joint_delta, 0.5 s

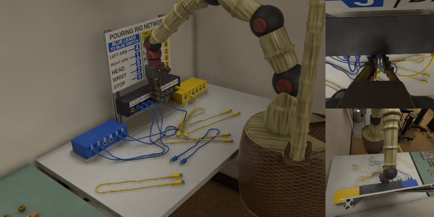R joints 15 29 26 78 0 48 1, 651 -167 152, -1 0 -100, -26 -97 1, 14. Torso joints 252. Base. Camera -66 1212 864, 40 -80 -44, -90 -42 -6

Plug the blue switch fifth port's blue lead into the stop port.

R501481507518502484497494 B500500500
